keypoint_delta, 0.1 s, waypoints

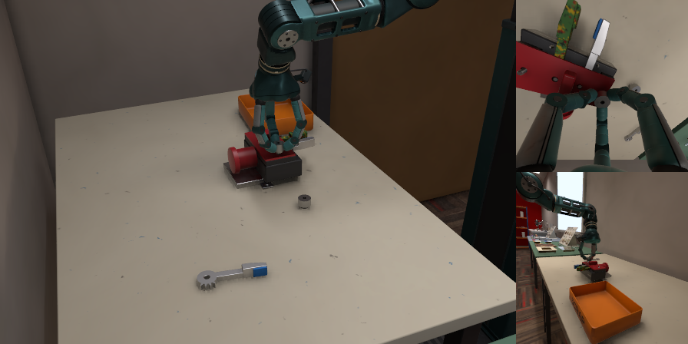R 25 448 905, 5 98 -17, 25 -18 -95, 17, tips 0 -17 151, 15 9 151, -14 8 150. Base. Camera 535, -2 49 87, 100 3 0

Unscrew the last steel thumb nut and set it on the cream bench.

R492499495498501507536499512t500531480i462478466m536481470 B501500500
